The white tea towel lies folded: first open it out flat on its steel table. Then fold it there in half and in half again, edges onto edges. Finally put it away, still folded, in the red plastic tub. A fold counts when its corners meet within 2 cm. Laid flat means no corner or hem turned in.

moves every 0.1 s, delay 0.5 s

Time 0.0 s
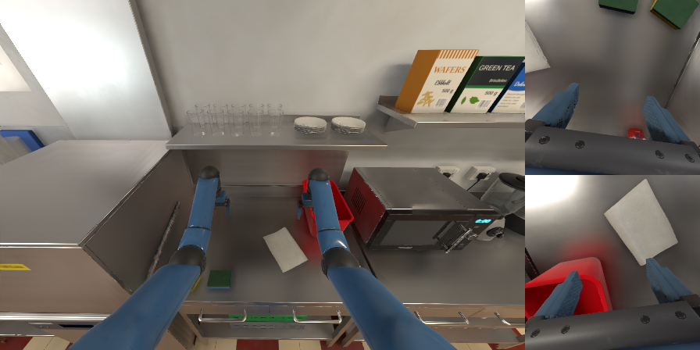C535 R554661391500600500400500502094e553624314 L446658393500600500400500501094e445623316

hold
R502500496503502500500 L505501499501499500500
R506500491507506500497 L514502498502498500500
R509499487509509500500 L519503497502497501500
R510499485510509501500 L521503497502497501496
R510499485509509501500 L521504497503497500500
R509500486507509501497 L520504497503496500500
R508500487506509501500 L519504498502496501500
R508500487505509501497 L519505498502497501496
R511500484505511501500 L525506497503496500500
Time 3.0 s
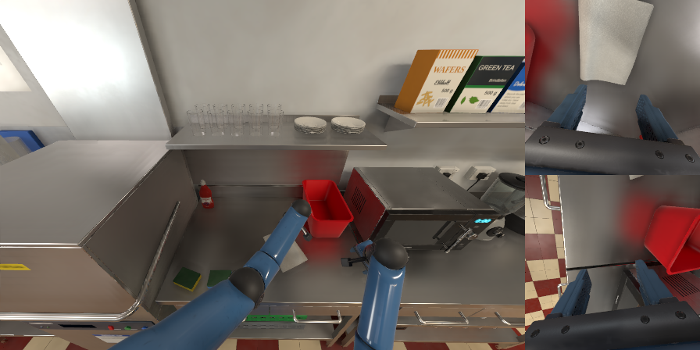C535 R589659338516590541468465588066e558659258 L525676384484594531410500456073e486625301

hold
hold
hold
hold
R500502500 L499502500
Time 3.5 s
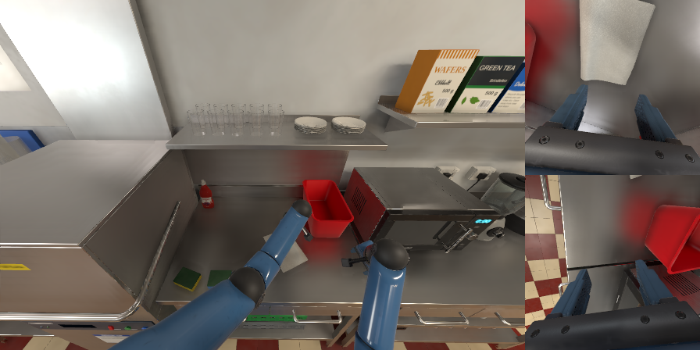C535 R589659338516590541467466588066e558659258 L526676384485594531410500456070e487625301

R500508500e500508500 L500508500e500508500
R500515500e500517501 L500516499e500517500
R500522500e500521499 L500522499e500521500
R500524500e499521496 L500524500e500520500
R500522500e499520498 L500522500e500519500
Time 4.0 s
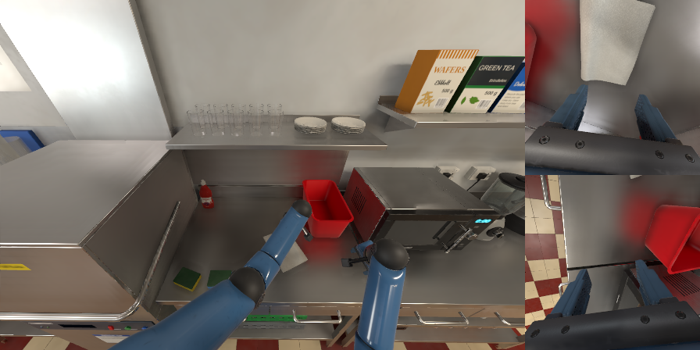C535 R589660338516590541467466588066e558659258 L526676384485594531410500456070e487625301

R500520500e500520499 L500520500e500519500
R500518499e500520500 L500518500e500519501
R500518499e500520500 L500518500e500520500
R500518500e500520501 L500518500e500520500
R500519500e500520501 L500519500e500520500
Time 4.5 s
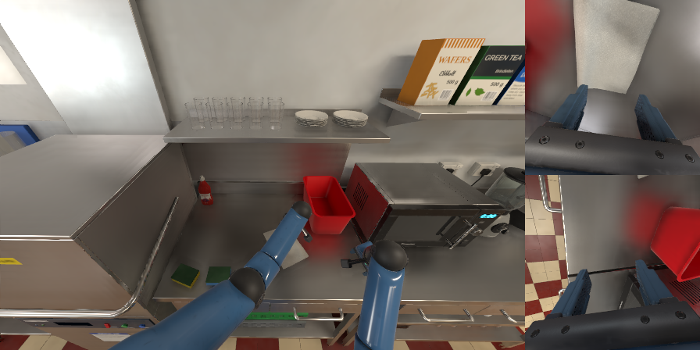C535 R589661338516590541467466588066e558659257 L525677384485594531410500456070e487624301

R499516500e501520503 L500516500e500520500
R499508500e502513504 L500508500e500514500
hold
hold
R500500499
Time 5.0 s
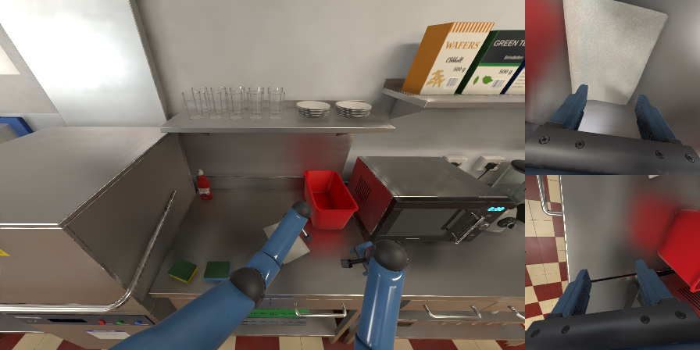C535 R589661338516590541467466588066e558659257 L526677384485594531410500456070e487623301

hold
hold
L499512500
L497530501499500500500
L497534501
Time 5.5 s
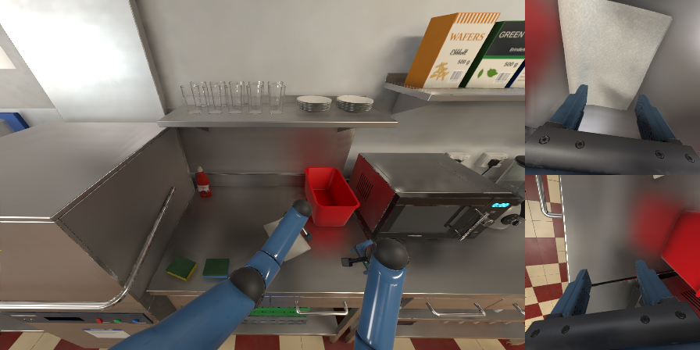C535 R589659338516590541467466588066e558659258 L526675384485594531410500456070e487624301

L498525501
L499518500
L500515500
L500510500
L500504499
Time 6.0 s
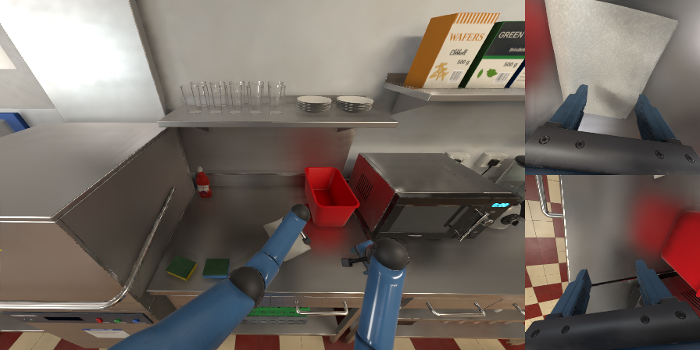C535 R589659338516590541467466588066e558659258 L525684384485594530410499456070e487624302

hold
hold
L491505499494498496500
L482505498488495493500
L476505497486494492500
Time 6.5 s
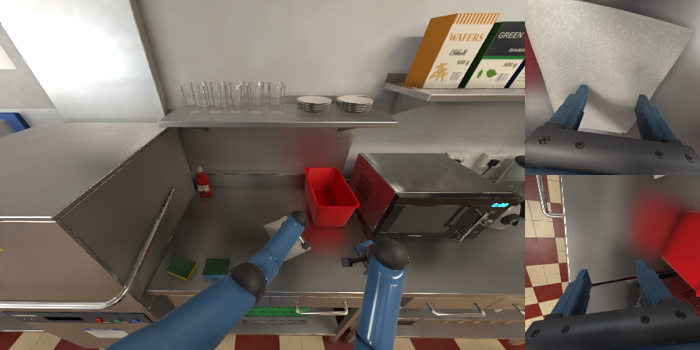C535 R589659338516590541467466588066e558659258 L525691385485594530410500456070e488622303

L475505497486493492500
L473505497487492492500
L472504496489492492500
L471504496493492495500
L470503496497492498500
